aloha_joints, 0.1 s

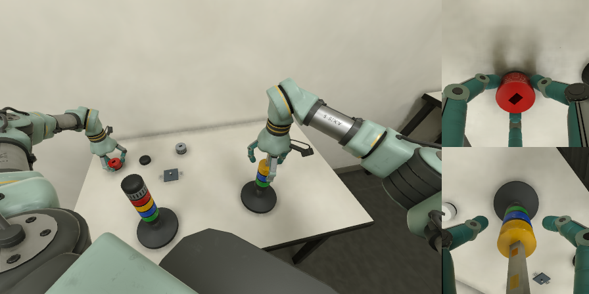R joints 83 -2 -81 77 -140 120 73, 494 86 932, 0 -1 -100, -80 60 0, 80, tips 0 -48 146, 42 24 146, -42 24 147. L joints 69 79 -104 58 -93 69 -71, 341 698 764, 0 0 -100, 89 -46 0, 47, tips 0 31 147, 27 -16 148, -28 -16 147. Torso joints 357. Base. Head 28 45. Camera 94 40 1394, 62 33 -71, 47 -88 0
[1.202, 1.375, -1.809, 1.013, -1.617, 1.202, -1.239, 0.33, 0.000, 0.031, 0.147, 0.027, -0.016, 0.148, -0.028, -0.016, 0.147, 1.445, -0.028, -1.415, 1.340, -2.451, 2.100, 1.273, 0.57, 0.000, -0.048, 0.146, 0.042, 0.024, 0.146, -0.042, 0.024, 0.147, 0.357, 0.000, 0.000, 0.000, 0.489, 0.787]

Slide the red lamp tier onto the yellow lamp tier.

[1.199, 1.371, -1.809, 1.005, -1.613, 1.203, -1.244, 0.21, 0.000, 0.018, 0.142, 0.009, -0.006, 0.140, -0.011, -0.006, 0.140, 1.445, -0.030, -1.415, 1.334, -2.451, 2.100, 1.270, 0.57, 0.000, -0.048, 0.146, 0.042, 0.025, 0.146, -0.042, 0.024, 0.147, 0.357, 0.000, 0.000, 0.000, 0.488, 0.787]
